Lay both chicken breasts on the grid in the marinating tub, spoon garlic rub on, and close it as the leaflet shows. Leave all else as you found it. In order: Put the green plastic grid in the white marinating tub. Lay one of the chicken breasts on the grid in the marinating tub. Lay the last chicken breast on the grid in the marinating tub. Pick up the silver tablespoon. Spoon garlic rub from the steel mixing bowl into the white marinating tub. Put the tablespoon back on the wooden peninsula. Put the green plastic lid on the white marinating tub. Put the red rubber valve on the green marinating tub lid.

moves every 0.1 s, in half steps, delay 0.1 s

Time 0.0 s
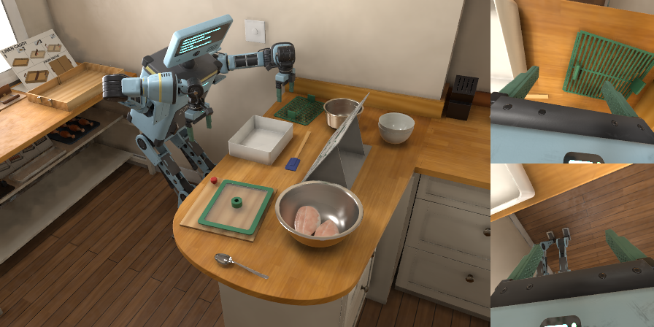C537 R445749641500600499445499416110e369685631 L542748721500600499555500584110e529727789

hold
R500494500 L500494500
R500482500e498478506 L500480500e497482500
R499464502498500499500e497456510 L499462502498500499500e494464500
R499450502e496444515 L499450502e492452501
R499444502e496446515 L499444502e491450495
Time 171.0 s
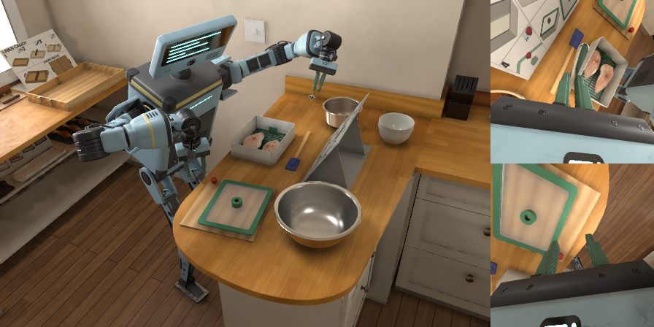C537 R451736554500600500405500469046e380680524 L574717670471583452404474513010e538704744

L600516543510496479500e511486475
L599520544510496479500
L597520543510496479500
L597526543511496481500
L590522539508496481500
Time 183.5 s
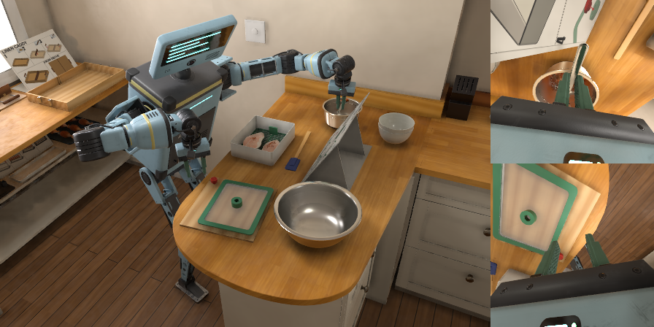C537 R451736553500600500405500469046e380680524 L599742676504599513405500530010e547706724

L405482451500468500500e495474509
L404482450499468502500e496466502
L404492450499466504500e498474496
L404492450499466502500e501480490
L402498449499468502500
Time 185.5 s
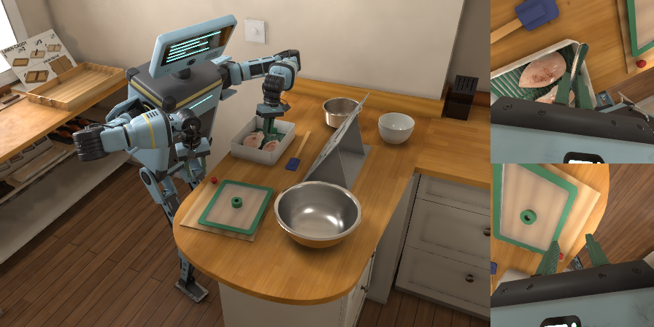C537 R451736554500600500405500469046e380680524 L517748636482595476415473455010e547704721

L492496509470518511500
L492496512470520511500
L492494512471520512500
L492494512473520514500
L492494512473520514500
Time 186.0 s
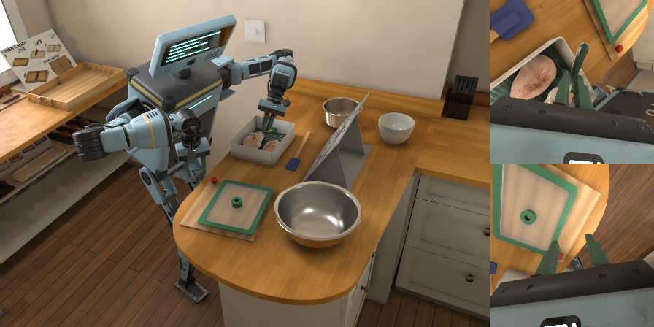C537 R451736554500600500405500469046e380680524 L515747639466583455413454481010e541710739

L493494515471520512500
L493494515473522514500
L496494515476524513500
L497494516477526515500
L499494517479526516500
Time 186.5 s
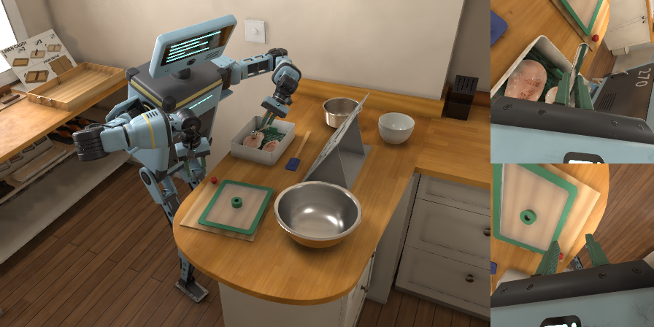C537 R451736554500600500405500469046e380680524 L513745643446564445419442512010e534713749

L500496518479526516500
L502496520480528514500
L502494520480528514500
L502494520480528514500
L500496521481528516500
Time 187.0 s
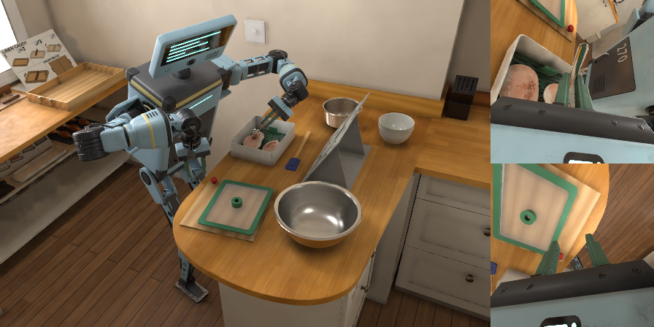C537 R451736554500600500405500469046e380680524 L513744648425544451435437543010e534716750

L502496520481526516500
L501496511487516510500
hold
hold
hold
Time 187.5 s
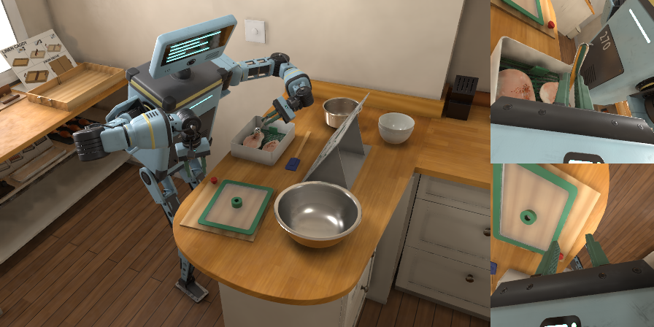C537 R451736554500600500405500469046e380680524 L514743652415532459448438559010e536718747

hold
hold
hold
L501482496510488495500
L502466491519478487500
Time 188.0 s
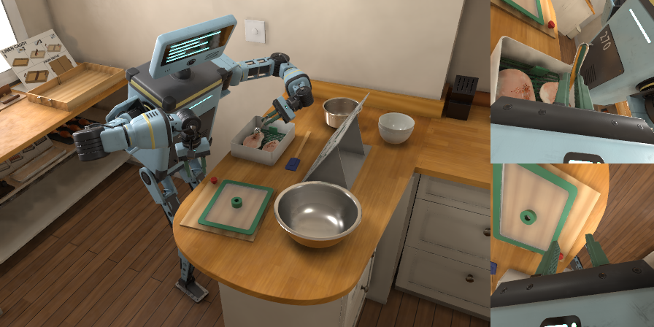C537 R451736554500600500405500469046e380680524 L514743651415533458447438558010e536718747

L502460488521474484500
L503462487521474484500
L504468483521476481500
L502474479522480480500
L501478477524484478500
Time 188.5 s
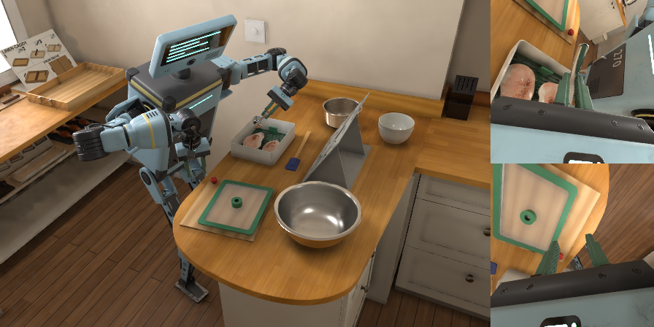C537 R451736554500600500405500469046e380680524 L514733648433555450427439530010e534713750

L502482476525486477500e525478464
L502486473525488477500
L500488472525490477500
L500490472525490477500
L502490473526490475500
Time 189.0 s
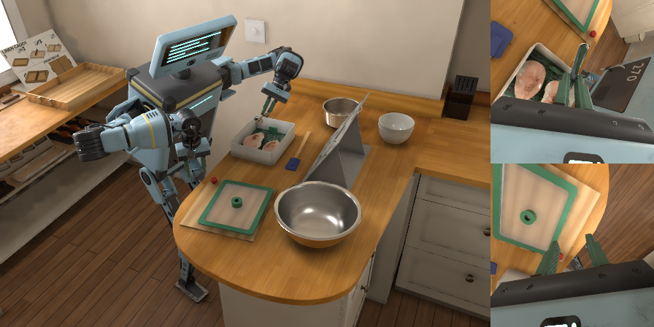C537 R451736554500600500405500469046e380680524 L514729641454579459412453508010e541707739

L502488473526490475500
L502486473526490475500
L502486473525492477500
L502486473525492477500
L501488474526490475500
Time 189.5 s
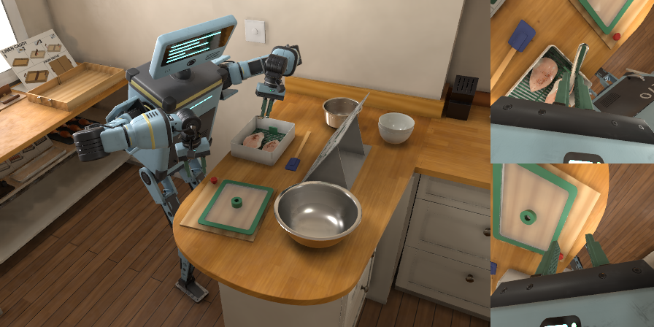C537 R451736554500600500405500469046e380680524 L515725633477595477404474491010e547698719

L501486474526490475500e496444418
L501484474526490475500
L501484477524492478500
L502492486514496486500
hold
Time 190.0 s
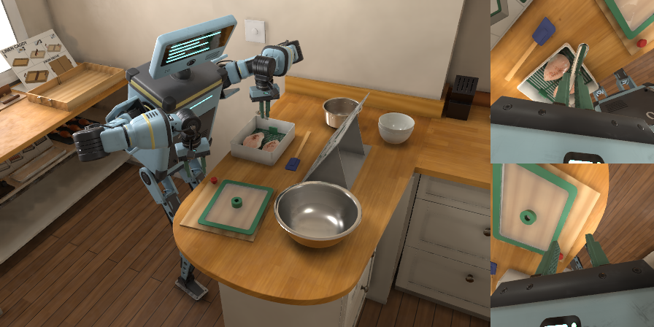C537 R451736553500600500405500469046e380680524 L515721626500600499402499479010e546684697

hold
hold
hold
L498500499502500501500 B500497497
B499491492
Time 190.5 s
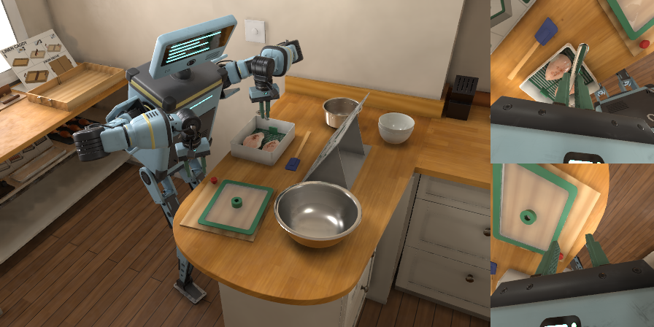C537 R451736554500600500405500469046e380680524 L515721626501600500402500479010e546683695

B498485487
B497479482
B496474477
B496470473
B496468471
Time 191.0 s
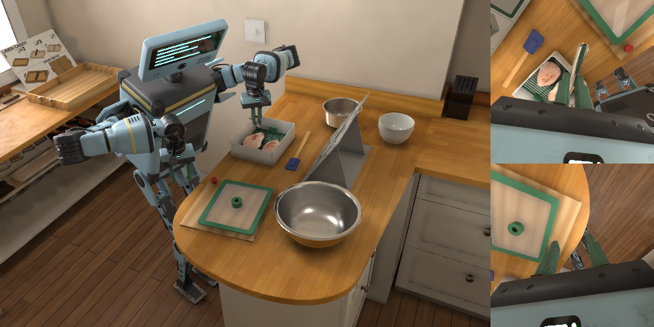C537 R437736544500600500403500475046e366680520 L505722613500600500401500485010e541683681

B495467469
B495466469
B495467470
B495469472
B496472474
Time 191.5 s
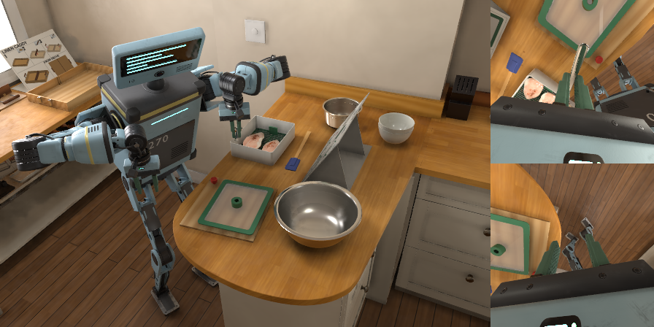C537 R409736530500600500401500487046e337680514 L485721590500600500400500497010e529683655

B497476478
B498482484
B499488489
hold
B504496493
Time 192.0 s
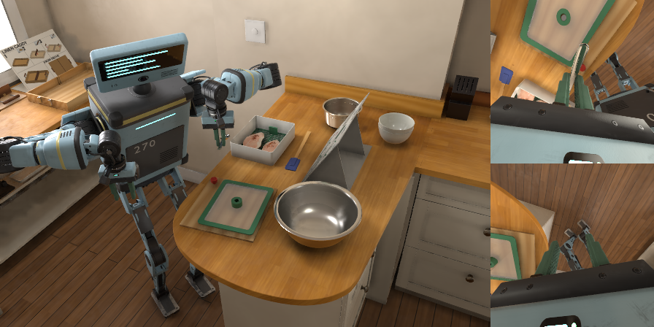C537 R393736524500600500400500493046e318680513 L473721579500600500400500504010e520683638

B514491482
B527483467
B538475454
B545470446
B547468443
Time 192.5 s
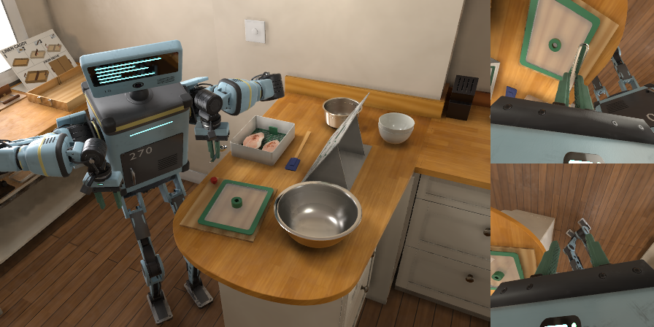C537 R382736509500600500400500504046e308680507 L468722555500600500401500515010e521683614

B545470445
B538474453
B529481464
B517489479
hold
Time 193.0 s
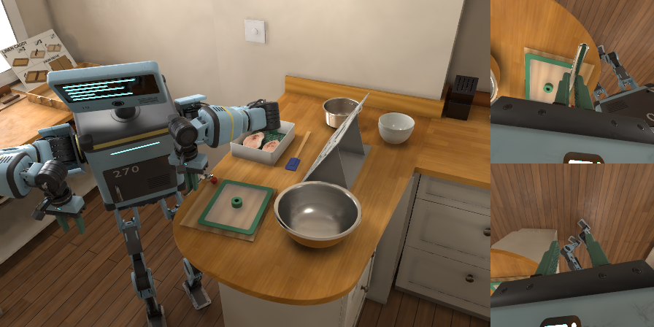C537 R361737486500600501402500522046e286680498 L453722515501600501405500532010e515683562

hold
hold
hold
hold
hold
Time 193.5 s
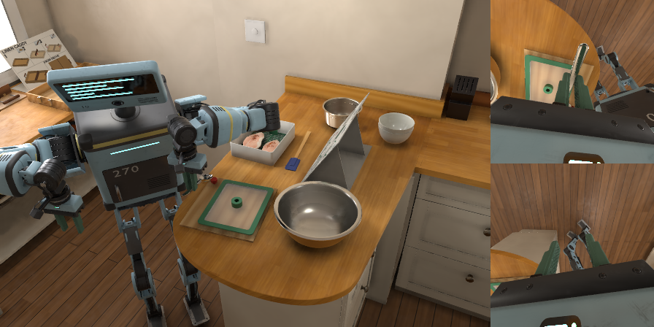C537 R361736487500600500402500522046e285680498 L453721516500600500405500532010e514683559

hold
hold
hold
hold
L516516487504486498500
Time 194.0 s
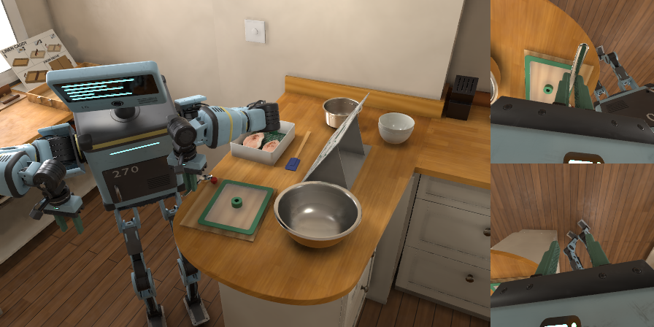C537 R361736486500600500402500522046e284680497 L453721516500600500405500532010e514683559

L533532476508472499500
L540538471510466501500
L541538470508466499500
L539538470508466499500
L536536470508466499500
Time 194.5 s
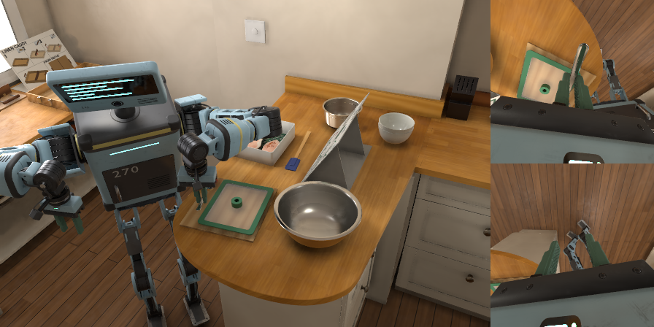C537 R361736486500600500402500522046e284680497 L462730509499600508400499506010e516688559

L537538471508466499500
L537538471508468499500
L537538471507468501500
L536536470507466501500
L536538470509466502500
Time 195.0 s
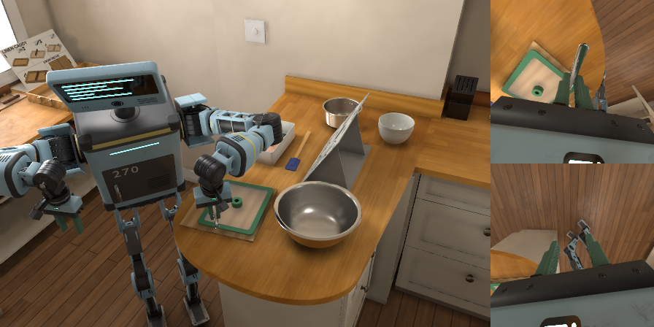C537 R361736486500600500402500522046e284680497 L472740501495599515403499474010e516694557

L534536469507468504500
L536538470507468504500
L536538470507466504500
L536538470507466504500
L534536469506466505500
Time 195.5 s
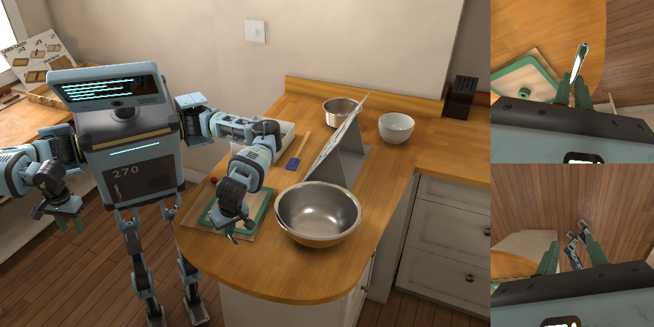C537 R361736486500600500402500522046e284680497 L482751492486597520417499444010e516700554

L536536467506466505500e490516487
L537538469506468505500e489516485
L534536469505468507500
L534540469505466507500
L534542469505466507500
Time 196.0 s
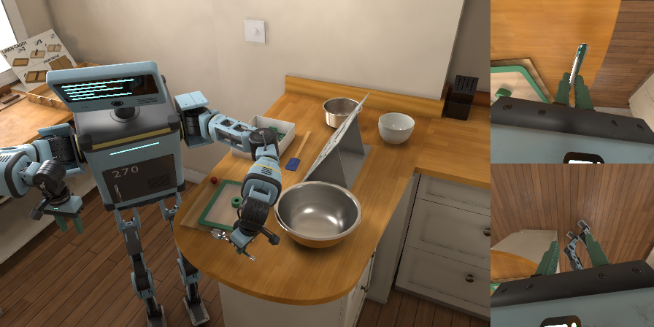C537 R361736486500600500402500522046e284680497 L492761483473594519439499421010e513705550

L530550471506470505500
L520558480503482503500
L506562492500492500500
L501550498
L502534501
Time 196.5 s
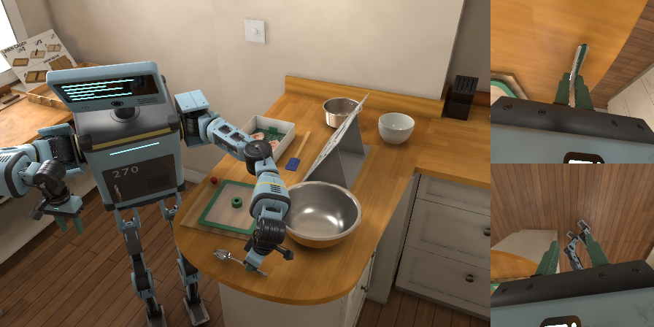C537 R361736486500600500402500522046e284680497 L497776478467593517455500411010e508714545

L502516501
hold
hold
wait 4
L500498500
hold
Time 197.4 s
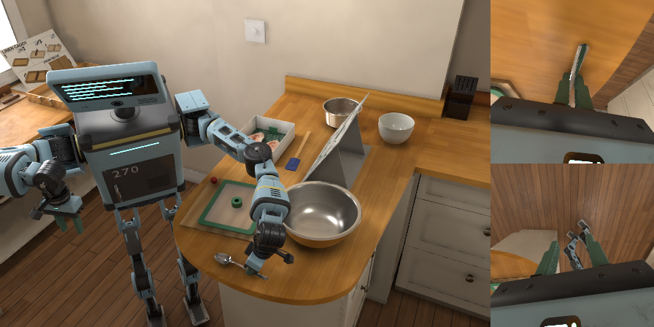C537 R361736486500600500402500522046e284680497 L498779478467593516455500411010e508716545

hold
hold
L500500500500500500520
hold
hold
hold
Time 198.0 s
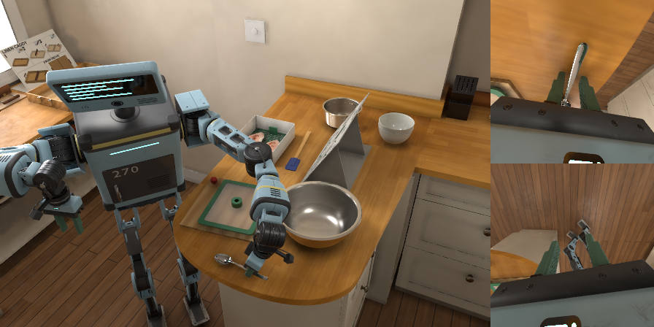C537 R361736486500600500402500522046e284680497 L498779478467593516455500411030e508716545

L500484500
L500454500
L501430498498500499500
L501424498497500495500
L501422498495500488500
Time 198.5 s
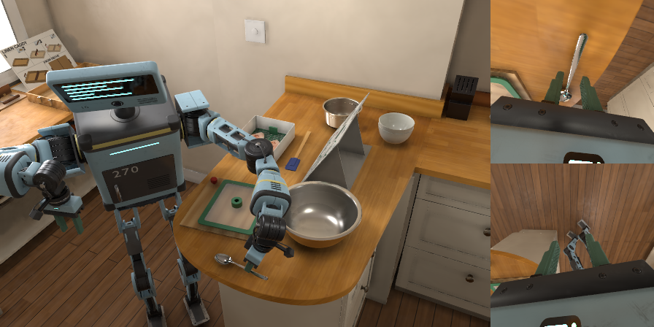C537 R361736486500600500402500522046e284680497 L498770478468593516455499411030e509712546

L505420497493500481500
L505420497488500477500
L507422498486500473500
L508422496486500473500
L507422495488502474500
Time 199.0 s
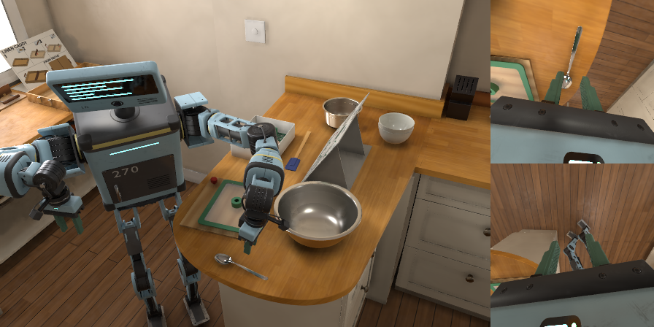C537 R361736486500600500402500522046e284680497 L499748477486599507455500411030e512698550

L505440497491502479500e495454509
L504472498496500489500
L501494498
hold
hold
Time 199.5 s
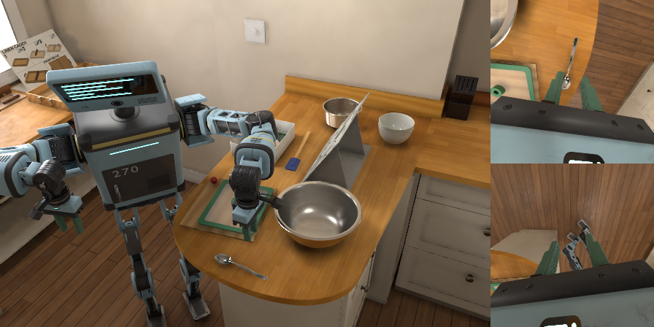C537 R361736486500600500402500522046e284680497 L500736477501600500454500411030e511690552

B497502504
B489506515
B477512530
B465518545
B455523556
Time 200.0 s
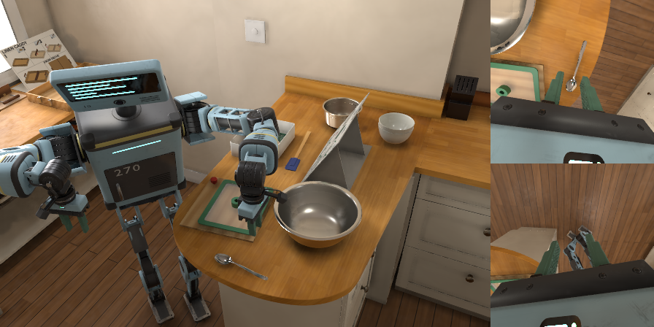C537 R366737489500600501402500518046e290680498 L506736486500600501458501409030e514690563

B449526564
B446527569
B447527569
B450525565
B456522557
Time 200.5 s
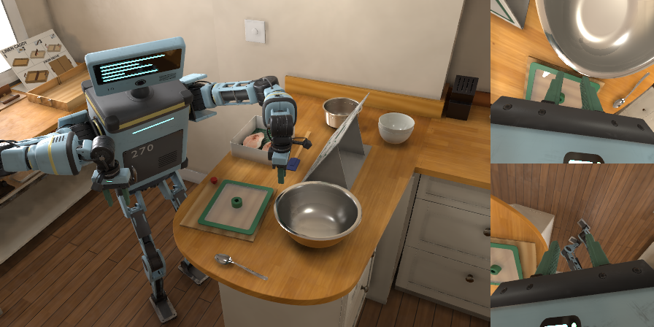C537 R393736520500600500400500493046e317680508 L529736550500600500482500402030e518690626

B465518546
B476512532
B488506516
hold
hold
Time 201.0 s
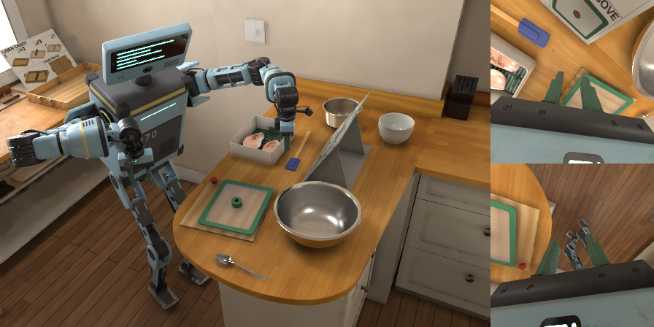C537 R405736541500600500402500478046e332680518 L535736592500600500497500400030e513690664

hold
hold
hold
hold
hold
